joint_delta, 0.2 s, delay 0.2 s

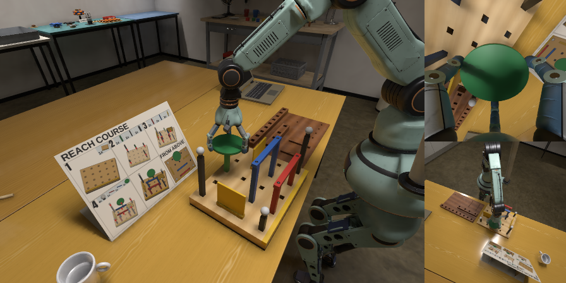R joints -33 32 95 -6 46 39, 428 287 891, 0 1 -100, 100 -3 0, 113, tips 0 -67 147, 56 31 147, -55 31 147. Torso joints 248. Base. Camera 90 865 1373, 47 -67 -58, -82 -57 -1

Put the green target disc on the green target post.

R501509502499489501485t500510501i480490500m520491500 B500500500
